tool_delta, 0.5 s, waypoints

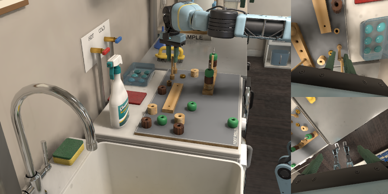R 473 336 1512, 0 100 0, 60 0 80, 110. L 106 544 1348, 0 100 0, -79 0 61, 26. Base. Camera 1509, -2 48 88, 100 3 0

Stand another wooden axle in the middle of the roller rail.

R500500500 L500500502500500500480 B500500500
